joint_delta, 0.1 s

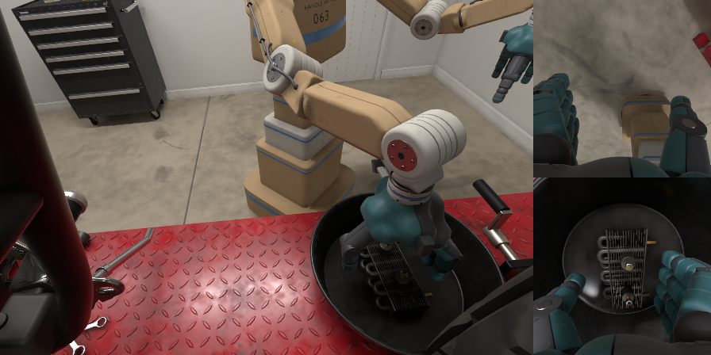R joints 52 46 41 -142 96 115, 635 -569 70, 6 3 -100, 69 72 6, 122, tips 0 -75 180, 43 73 184, 14 73 184, -14 73 184, -43 73 184. L joints 56 17 66 19 -116 100, 661 242 105, 0 0 -100, 0 -100 0, 156, tips 0 97 180, 43 -93 183, 14 -93 183, -14 -93 183, -43 -93 183. Torso joints 410. Camera 671 -911 559, -52 51 -69, 74 66 -8

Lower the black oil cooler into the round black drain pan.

R506512527508533512504t500498500i500502500m500502500r500502500l500502500
